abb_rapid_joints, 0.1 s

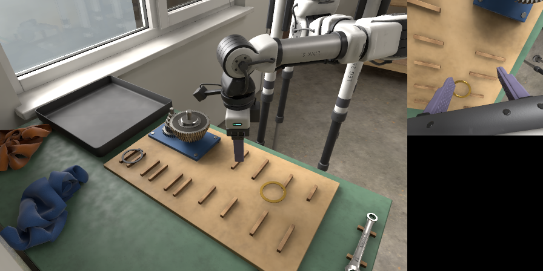R joints -46 104 89 93 74 95 19, 760 0 112, -8 5 -100, -91 -41 6, 75. Torso joints 556. Camera 1232 205 545, -66 -43 -62, -53 85 -3
MoveAbsJ [-46.3,104.4,89.3,92.9,74.1,95.3,19.3], vmax, fine, tool0;
g_MoveTo 75.0;
Set_torso [555.7];

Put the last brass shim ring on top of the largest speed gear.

MoveAbsJ [-48.9,103.6,92.1,90.6,75.6,94.5,15.4], vmax, fine, tool0;
